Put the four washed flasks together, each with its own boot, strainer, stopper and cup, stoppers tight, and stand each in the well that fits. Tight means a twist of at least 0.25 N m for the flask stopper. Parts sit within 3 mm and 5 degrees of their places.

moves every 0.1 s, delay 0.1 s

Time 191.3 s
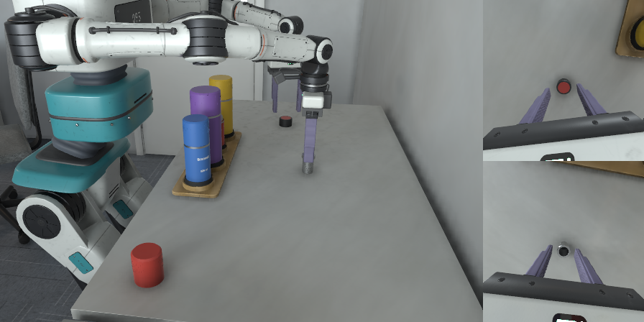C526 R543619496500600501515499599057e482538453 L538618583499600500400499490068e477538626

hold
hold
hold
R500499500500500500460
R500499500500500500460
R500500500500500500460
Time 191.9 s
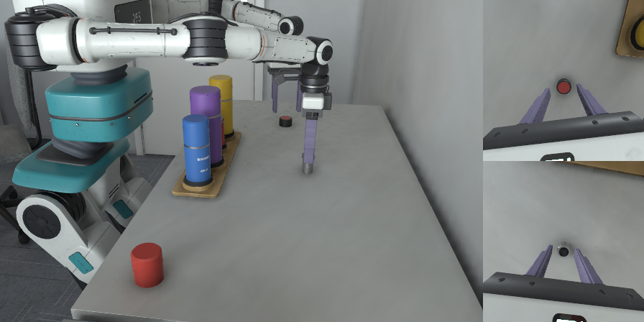C526 R543619496500600501515499599045e482538453 L538618583499600500400499490068e477538626

R500500500500500500460
R500500500500500500490
R500500500500500500490
R500498501500500500490
R499494501500499500500
R494487503500498500500
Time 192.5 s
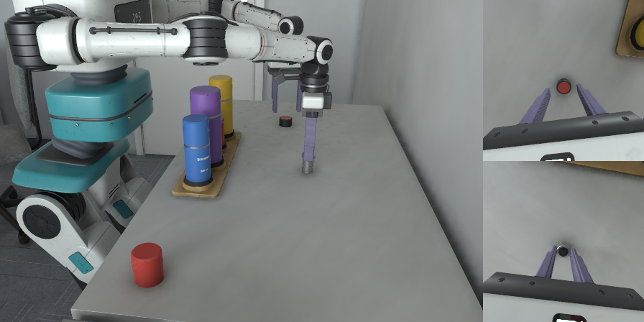C526 R542618497500600501514499599034e482538453 L538618583499600500400499490068e477538626

R488479505500496500500
R480474510500492500500
R470471515500489501500
R462470519500487501500
R458470521500486501500
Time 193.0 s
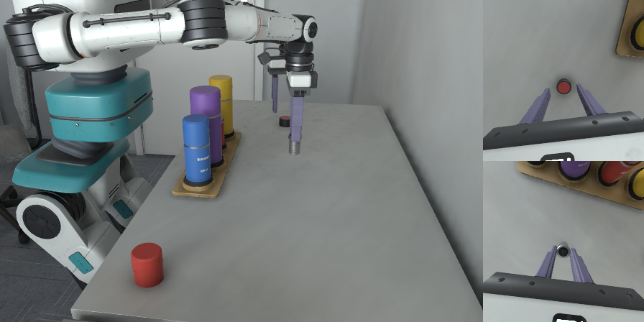C526 R530604503500600501498499600034e482527445 L538618583499600500400499490068e477538626

R457471521500485501500
R457471520500484501500
R457471520500484501500e494477500
R457471520500485501500
R457473521500485501500
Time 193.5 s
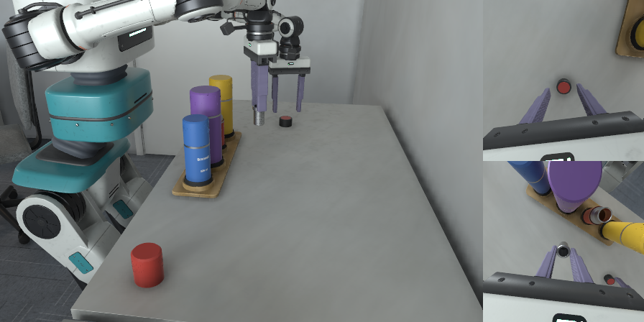C526 R506588514501600501469499595034e479514444 L538618583499600500400499490068e477538626

R457476521500484501500
R459481519500485501500
R462487518500486501500
R468494515500488501500
R476500512500491501500
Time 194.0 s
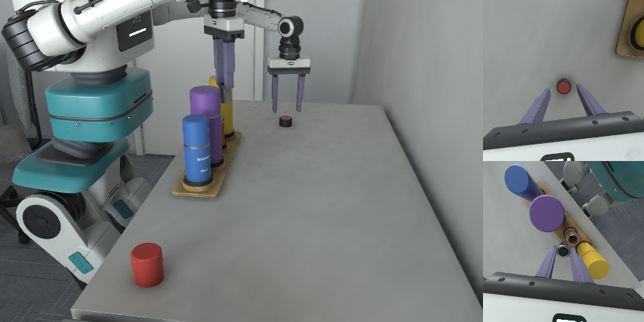C526 R485579524500600500445500584034e477508449 L538618583499600500400499490068e477538626

R485502508500494501500
R492501504
R497500501
R499500500
hold
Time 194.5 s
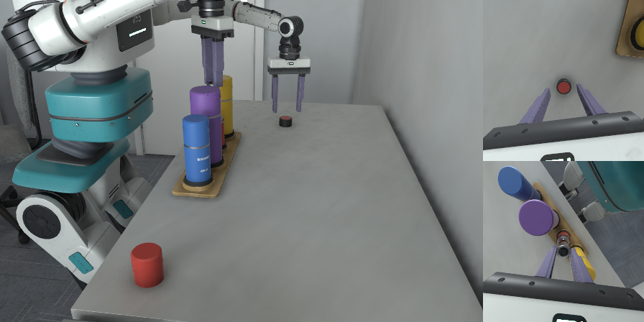C526 R480580526499600500441499581034e477508451 L538618583499600500400499490068e477538626

hold
R501505500 L499503501
R501509500 L499508501
R500510501 L499515502
R499510501 L499520502
R500513500 L500519501
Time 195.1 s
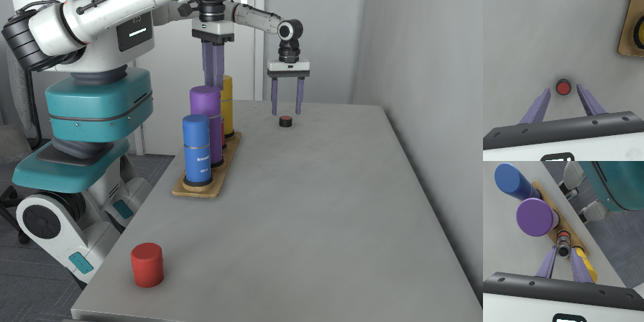C526 R481583526499600500441499581034e477510452 L537622584499600500400499490068e477540626

R501516500 L501516500500499499500
R501516500 L501510500
R500514500 L499505500
R500512500
R500509501
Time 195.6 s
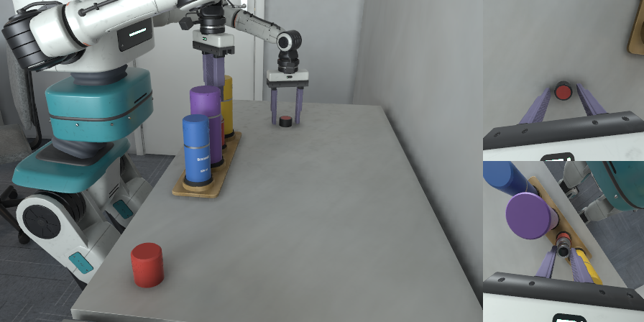C526 R481591526499600500441499581034e479514452 L537628583500600500401500489068e477542625

R500506501
R500505500
R500504500
hold
R500502500
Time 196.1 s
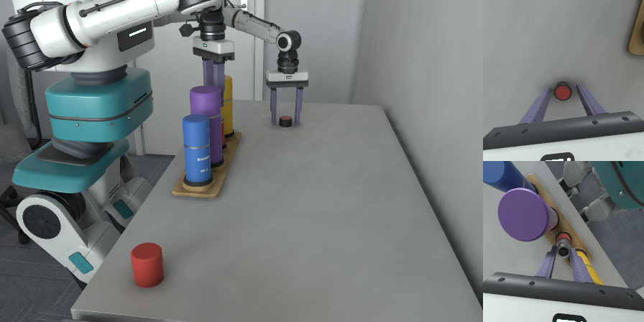C526 R481594526499600500441499581034e479515452 L537628584500600500401500489068e477542625

hold
hold
R500500500
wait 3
R500500500500500500517 L500500500500500500460
L500500500500500500460
L500500500500500500460
hold
L500500500500500500460
L500500500500500500490
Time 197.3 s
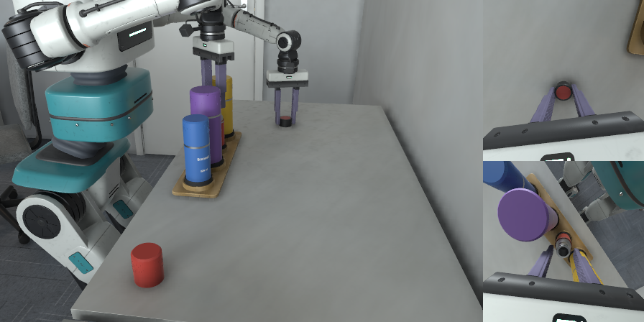C526 R481594526499600500441499581051e479514452 L537628584500600500401500489042e477542625

R500499500 L500498500500500500490
R500494500 L500494499500500500490
R500486499 L498486497500498500500
R500474496500501500500 L495476495500495500500
R501463491500503500500 L490467489500489500500
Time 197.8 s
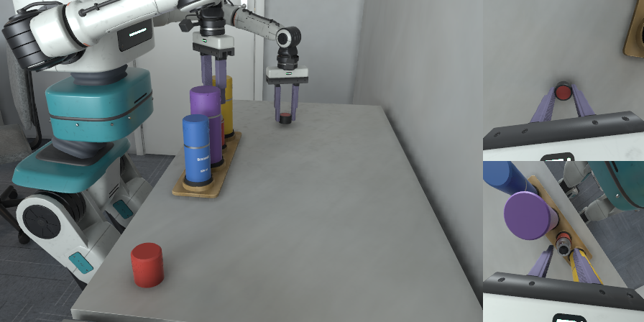C526 R481588526499600501441499581051e478512451 L536622582500600500401500486041e476540626

R503458483500506500500 L483462482500482501500
R505460475500509500500 L476460475500476501500
R507468465500513500500 L472461470500471501500
R509479456499517500500 L470461468500468501500e502486498
R511490448499519501500 L468461467500466501500e505482494
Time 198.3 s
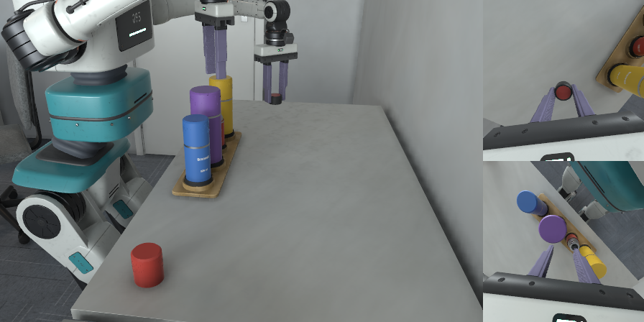C526 R484569510500600501459499591051e473503435 L524601569501600500418501442041e475534627

R512499445500520501500 L467461467499466501500
R511508444500521500500 L467460468499466502500
R510516446499520500500 L468460468499466502500
R509526451499518500500 L468463467500466501500
R509533457499516500500 L468469466500465501500
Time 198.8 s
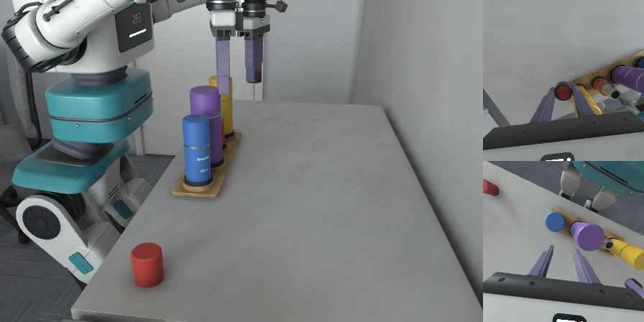C526 R490575481500600502495498600051e464508410 L506580552501600500469500405041e479524621

R508536462499514500500e489516473 L466476465500462501500e513475478
R507533468499512500500e490514478 L465486464499461501500e512475476
R505526477499508500500e493511485 L464500463499462501500e513480474
R503517486500505500500 L466513465499466501500e514487473
R502508493500503500500 L472523471499472501500e514494475
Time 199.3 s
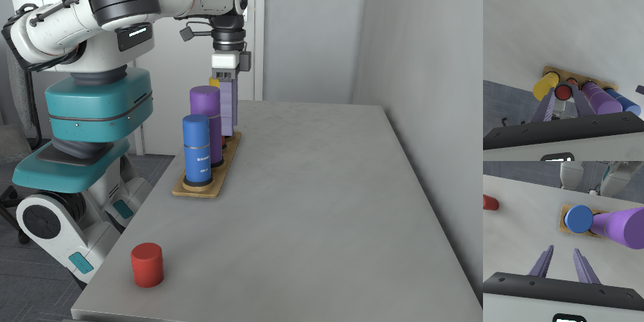C526 R493591466499600501515499599051e459515399 L487575534501600501537500407041e486512608

R501502497 L480528478499479501500e512499480
L488526486499486501500
L494520492498492501500
L497511496
L499504498500499500500
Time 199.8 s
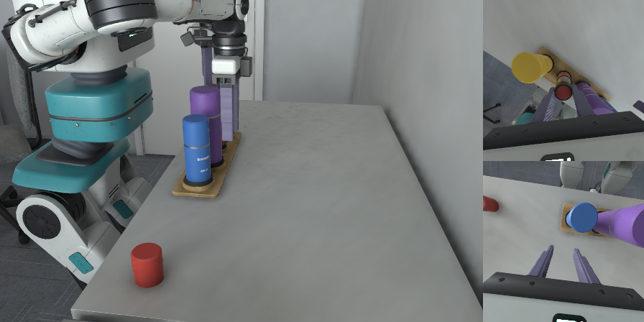C526 R493591465500600501516499599051e459516398 L481587527500600499558500419041e491514601

L500501499
hold
hold
L500503499
L499507498
L499509499
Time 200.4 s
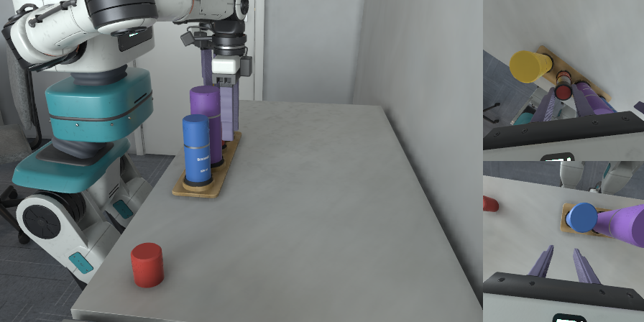C526 R493591465500600501516499599051e459515398 L481588526500600500558500419041e491514600

L500510500
L500509500
L500508500
L500507500
L500505500
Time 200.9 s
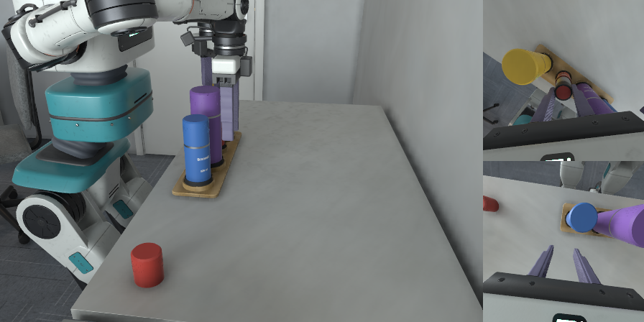C526 R493591465500600501516499599051e459515398 L481593526500600500559500419041e492516599

L500504500
L500503500
L500502500
L500502500
hold
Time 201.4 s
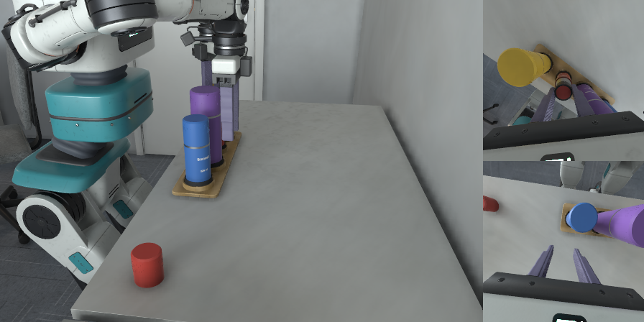C526 R493591465500600501516499599051e459515398 L481594526500600500558500419041e493517599

hold
R502502505500501502519
R504504512500502504500
R507507522501503507500
R509510531503504511500
R511512541504506515500
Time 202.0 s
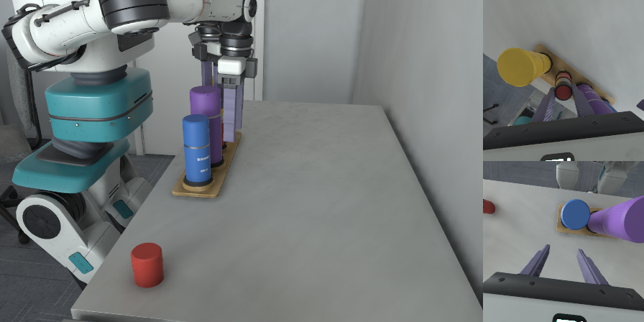C526 R495593472491600502519499598070e467518407 L481594526500600500558500419041e493517599

R511513548504507517500
R510514552505507519500
R508514553507508521500
R503513553508508523500
R498512553509507524500
